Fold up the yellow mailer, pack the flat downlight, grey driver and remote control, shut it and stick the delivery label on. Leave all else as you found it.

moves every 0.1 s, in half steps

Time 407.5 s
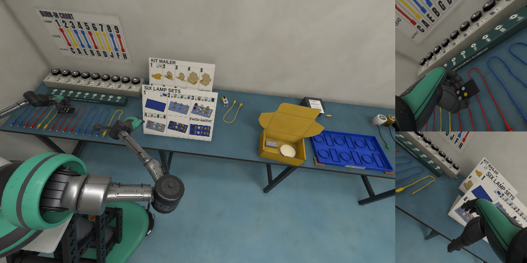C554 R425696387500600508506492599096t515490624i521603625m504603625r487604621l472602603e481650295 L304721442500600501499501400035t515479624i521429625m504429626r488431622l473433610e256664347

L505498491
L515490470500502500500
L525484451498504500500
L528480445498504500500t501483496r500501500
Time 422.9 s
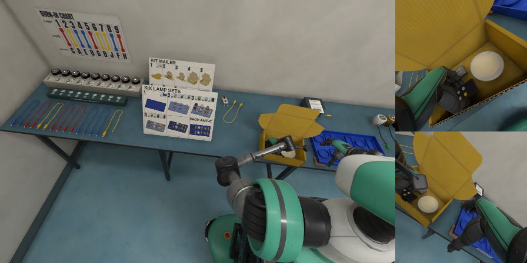C554 R670697361500600508505492600096t515490624i521603625m504603625r487604621l472602603e727650270 L620730381496599485481484403039t515481625i521427626m504427626r487431622l473431610e538678329

Lt500505500i500496500m500496500r500496500l500495500
Lm500495500
Lt500505500i500499500
Lt500504500m500497500
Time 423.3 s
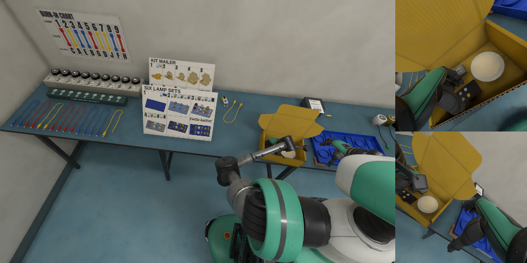C554 R670697361500600508505492600096t515490624i521603625m504603625r487604621l472602603e727650270 L620730381496599485481484403046t515484625i521424626m504423626r487428622l473427610e538678329

hold
Lt499503500m501500500
L500498500m500501500
L500490500
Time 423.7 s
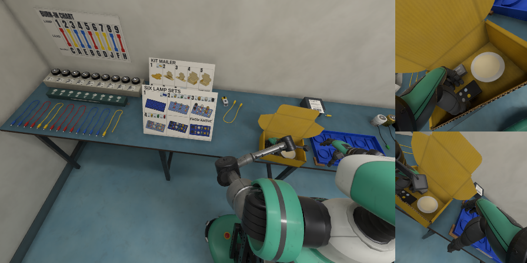C554 R670697361500600508505492600096t515490624i521603625m504603625r487604621l472602603e727650270 L620730381496599485481484403048t515486625i521424626m505422626r487428622l473427610e538678329

L500482502m500501500
L500476502
L498474502t500498500r500498500l500498500
L498468504t500496500m500501500r500496500l500494500
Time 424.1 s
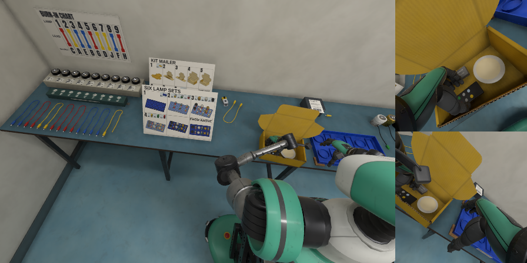C554 R670696361500600508505492600096t515490624i521603625m504603625r487604621l472602603e727650270 L620725382496599485481484403048t515486625i521424626m505423626r487427622l473426610e538677330

L501458506l500495500
L503452506t500497500r501498500
L503452506
L497458506504500500500m499500500
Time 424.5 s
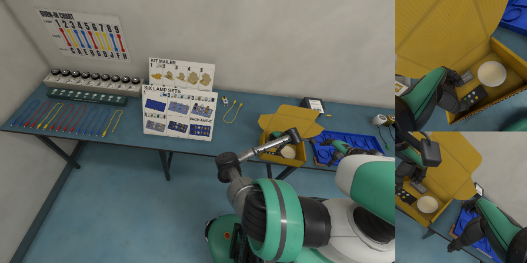C554 R670697361500600508505492600096t515490624i521603625m504603625r487604621l472602603e727650270 L620715383496599485481485403044t515483625i521424626m505424626r488424622l473422610e538674332

L492462505508500497500t500499500
L488464505510500497500
L487462507510500497500
L487462507510500497500
